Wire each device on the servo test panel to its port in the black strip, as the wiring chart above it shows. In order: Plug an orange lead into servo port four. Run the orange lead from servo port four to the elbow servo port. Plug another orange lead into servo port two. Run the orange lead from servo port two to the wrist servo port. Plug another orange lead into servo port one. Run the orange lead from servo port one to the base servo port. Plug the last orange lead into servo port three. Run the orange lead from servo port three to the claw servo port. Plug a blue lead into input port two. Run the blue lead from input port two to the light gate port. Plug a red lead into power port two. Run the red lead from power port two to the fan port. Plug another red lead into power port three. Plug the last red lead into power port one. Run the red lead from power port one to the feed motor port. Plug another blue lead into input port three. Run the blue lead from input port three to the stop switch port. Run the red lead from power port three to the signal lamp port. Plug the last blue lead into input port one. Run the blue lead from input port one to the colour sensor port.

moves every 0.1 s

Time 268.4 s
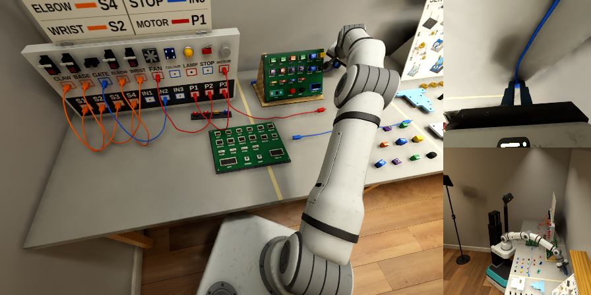C555 R633623451536578551432485572011e578566336 E521556

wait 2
R498490499500497499500
R496479497501494497500
R493469495503489495500
R491469495503485494500
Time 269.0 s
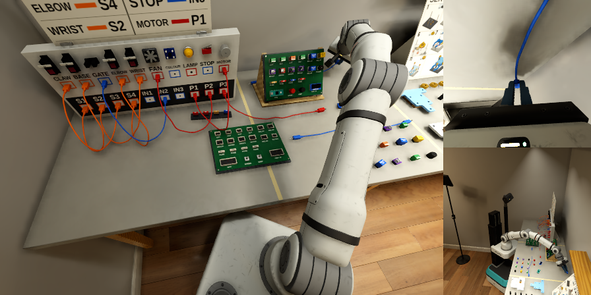C555 R631616451535576555426486566011e577560332 E521556

R490473496503483494500
R490476496504483495500
R490478496505483495500
R489479496505483495500
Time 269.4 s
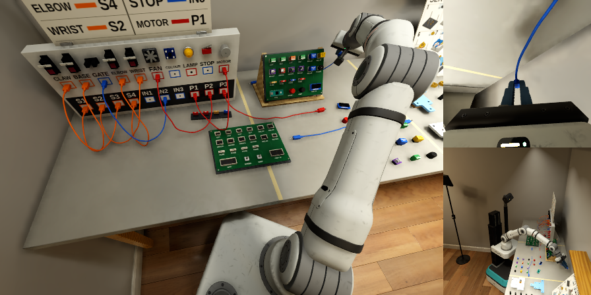C555 R627606449526570567411490545011e576550325 E521556

R488481497505483495500
R489482496505483495500
R489482496506483496500
R488481496506483496500
